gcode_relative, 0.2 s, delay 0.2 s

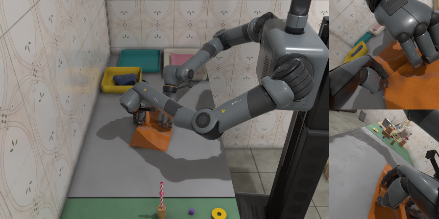R 479 -49 846, 5 0 -100, 10 99 1, 35, tips 17 21 123, 26 73 125, 6 72 124, -15 73 121. L 606 -43 836, 0 -1 -100, 0 100 -1, 0, tips 17 -42 121, 24 -56 124, 6 -57 124, -13 -52 121. Base. Camera 380 1099 1734, 8 -81 -58, -99 -10 0

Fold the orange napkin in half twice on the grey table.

T1 G91 G1 X-0.7 Y0.0 Z-2.6 A0.0 B-0.4 C-0.5 S35.0
